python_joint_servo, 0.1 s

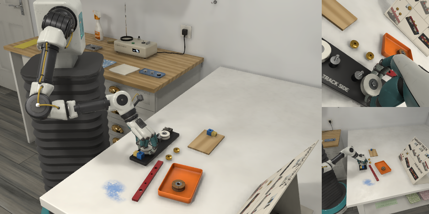R joints -19 37 116 5 -69 56, 357 -421 37, 0 0 -100, 82 -58 0, 40, tips 14 18 124, 24 74 125, 6 72 125, -10 43 56, -22 42 51. Torso joints 443. Base. Camera 364 -1542 825, 4 88 -47, 100 -4 1
arm.servo_j([-0.335, 0.649, 2.026, 0.083, -1.207, 0.974])
arm.gripper.move(0.040)
arm.move_thumb(0.014, 0.018, 0.124)
arm.move_index(0.024, 0.074, 0.125)
arm.move_middle(0.006, 0.072, 0.125)
arm.move_ring(-0.010, 0.043, 0.056)
arm.move_little(-0.022, 0.042, 0.051)
torso.move(0.443)
base.move(0.000, 0.000, 0.000)

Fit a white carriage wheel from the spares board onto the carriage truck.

arm.servo_j([-0.333, 0.636, 2.015, 0.074, -1.198, 0.966])
arm.gripper.move(0.025)
arm.move_thumb(0.016, 0.040, 0.119)
arm.move_index(0.022, 0.062, 0.123)
arm.move_middle(0.005, 0.060, 0.122)
arm.move_little(-0.021, 0.042, 0.051)
